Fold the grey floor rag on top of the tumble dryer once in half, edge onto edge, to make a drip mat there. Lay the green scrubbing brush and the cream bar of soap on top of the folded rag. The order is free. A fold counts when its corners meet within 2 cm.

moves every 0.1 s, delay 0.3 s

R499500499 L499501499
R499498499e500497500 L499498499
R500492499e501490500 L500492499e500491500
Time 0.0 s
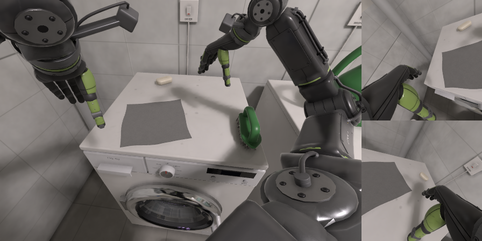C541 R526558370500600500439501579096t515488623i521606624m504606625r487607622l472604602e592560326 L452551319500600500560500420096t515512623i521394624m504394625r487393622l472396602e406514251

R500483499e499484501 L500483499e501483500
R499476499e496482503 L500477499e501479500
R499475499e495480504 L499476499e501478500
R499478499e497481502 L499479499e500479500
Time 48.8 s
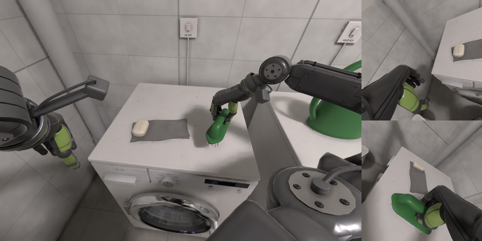C541 R526591355500600500413500549008t516532624i521558626m504553625r488555622l473559609e609548302 L441568301500600501560501420041t515481624i521426625m504425625r487425621l473423609e390528242

R450501515501518501500
R452502514501517500500e454519542
R459508512500515500500
R467514510501513500500
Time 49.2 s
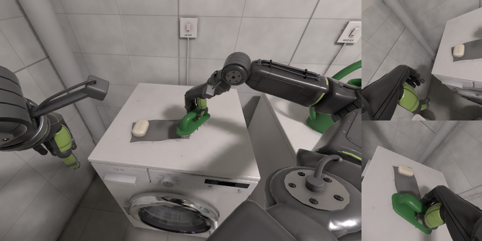C541 R507591361500600499426500567008t515532625i521558626m505553624r488554622l472558609e593558324 L441568301500600501560501420041t515481624i521426625m504425625r487425621l473423609e390528242

R478517506501510500500l501500500
R487516503500506500500
R494514501
R498512499
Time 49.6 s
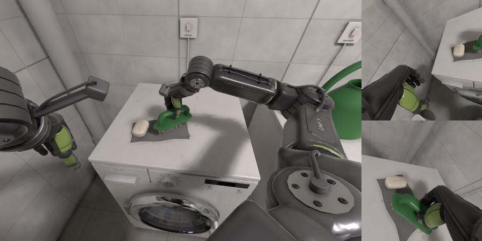C541 R489597367500600500443500582008t515532625i521558626m505553624r488554622l473558609e578564335 L442568301500600500560500420041t515481624i521426625m504425625r487425621l473423609e390528242

R500507499
hold
hold
Rt500509498i500494498
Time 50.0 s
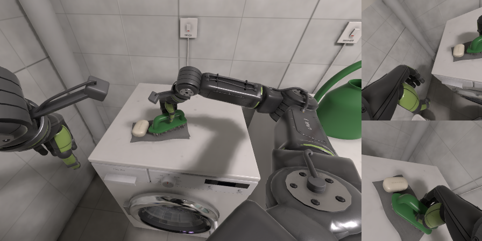C541 R487601368500600500445500583008t515532625i521558626m505553624r488555622l473559609e576566336 L442568301500600500560500420041t515481624i521426625m504425625r487425621l473423609e390528242

Rt500503499i500498499m499500500
Rt500499500i500501500m500501500r500501500l500501500
Rt500497500i500503500m500504500r500504500l500503500
R500501499t500495500i500505500m501506500r500506500l500505500
Rt500484499i500517499m500515500r500519500l500513501
Rt500488500m500518501r500517500l500512501
Rt500493500i500511500l500511500
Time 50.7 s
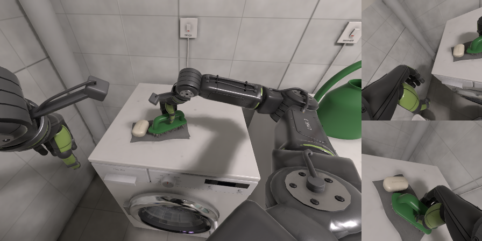C541 R488602367500600500445500583017t515528625i521562626m505558624r488559622l473563609e576566336 L442568301500600500560500420041t515481624i521426625m504425625r487425621l473423609e390528242

Ri500503500m500508501r500505500l500507499
hold
hold
hold
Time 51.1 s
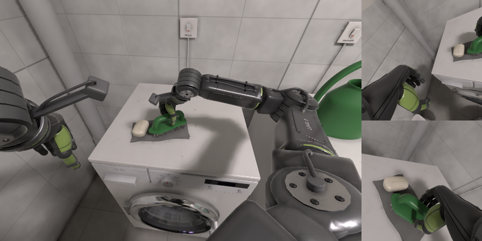C541 R488602367500600500445500583042t515518625i521576625m504574625r488575622l473576609e576566336 L442568301500600500560500420041t515481624i521426625m504425625r487425621l473423609e390528242

R500499499
R500490499
R500479499
R500471498
R502468494
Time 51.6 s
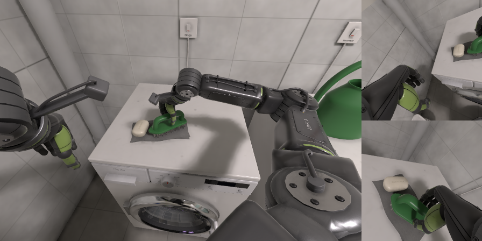C541 R488600367500600500445500583042t515518625i521575625m505575626r488576622l473578609e576565336 L442568301500600500560500420041t515481624i521426625m504425625r487425621l473423609e390528242

R508469483
R514472471
R518474464
R518476464
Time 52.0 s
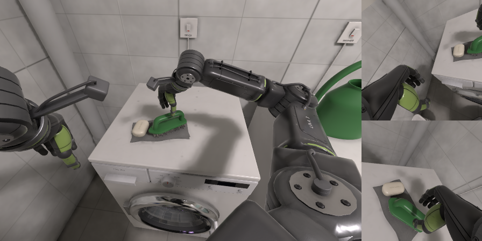C541 R489586364500600500445500583042t515518625i521575625m505575626r488576622l473578609e576562336 L442568301500600500560500420041t515481624i521426625m504425625r487425621l473423609e390528242

R515481471
R510488479e507491496 Le500501500
R505495489
hold
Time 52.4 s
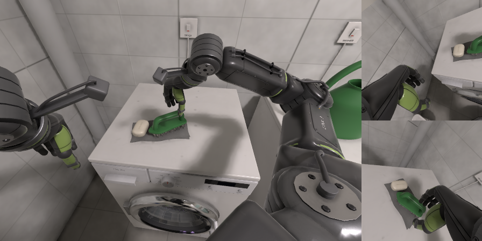C541 R497575349500600501445500583042t515518625i521575625m505575626r488576622l473578609e581557334 L442568301500600500560500420041t515481624i521426625m504425625r487425621l473423609e390528242

hold
hold
hold
hold
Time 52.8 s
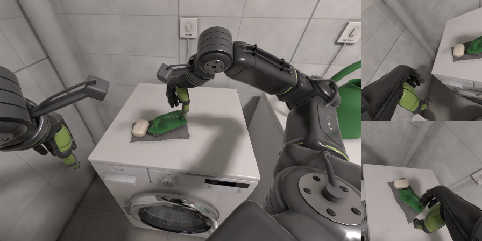C541 R498574347500600500445500583042t515518625i521575625m505575626r488576622l473578609e582556333 L441568301500600500560500420041t515481624i521426625m504425625r487425621l473423609e390528242

hold
hold
R500500499
hold
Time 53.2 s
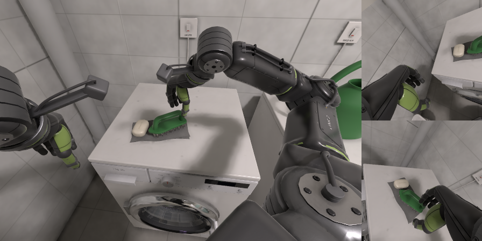C541 R498574348500600500445500583042t515518625i521575625m505575626r488576622l473578609e582556333 L441568301500600500560500420041t515481624i521426625m504425625r487425621l473423609e390528242

hold
hold
hold
hold
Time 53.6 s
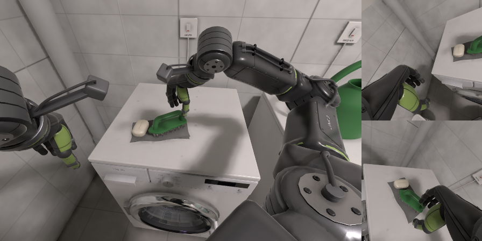C541 R498574347500600500445500583042t515518625i521575625m505575626r488576622l473578609e582556333 L442568301500600501560501420041t515481624i521426625m504425625r487425621l473423609e390528242

done
